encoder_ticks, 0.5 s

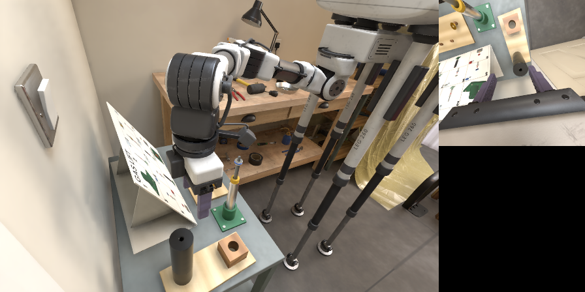R joints 1 103 -90 61 -78 97 -128, 795 319 276, -1 0 -100, -15 99 0, 68. Torso joints 632. Camera 860 576 593, -30 -75 -59, -95 31 9
2064,3221,1023,2743,1163,3147,592,68,632

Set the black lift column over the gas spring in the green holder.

1972,3163,983,2586,1120,3105,518,68,632
